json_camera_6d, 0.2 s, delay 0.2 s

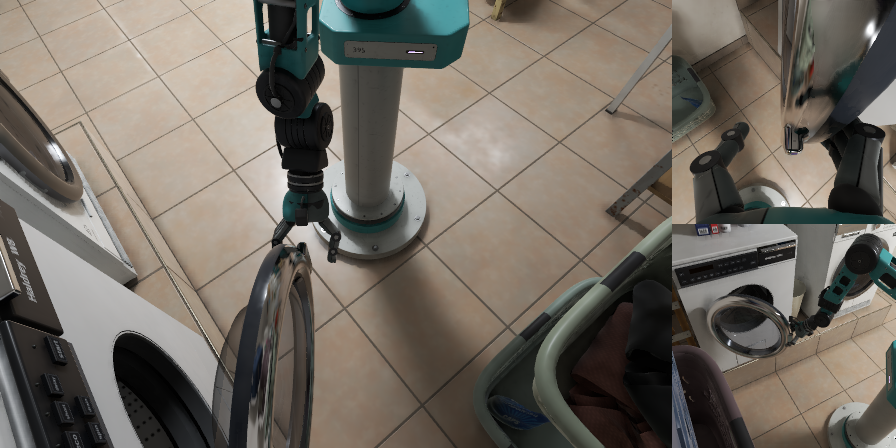R -52 57 690, -1 93 37, -100 1 -6, 74, tips 0 -44 121, 19 44 123, 0 44 123, -19 44 123. Camera 1405, -5 -48 -87
{"arm": {"position": [-0.052, 0.057, 0.690], "rotation": [0.057, 0.367, -0.929, -0.998, 0.007, -0.058], "gripper": 0.074, "thumb": [0.000, -0.044, 0.121], "index": [0.019, 0.044, 0.123], "middle": [0.000, 0.044, 0.123], "ring": [-0.019, 0.044, 0.123]}}

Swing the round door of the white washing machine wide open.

{"arm": {"position": [0.042, 0.062, 0.678], "rotation": [0.098, 0.384, -0.918, -0.993, 0.099, -0.065], "gripper": 0.074, "thumb": [0.000, -0.045, 0.121], "index": [0.019, 0.044, 0.123], "middle": [0.000, 0.044, 0.123], "ring": [-0.019, 0.043, 0.123]}}
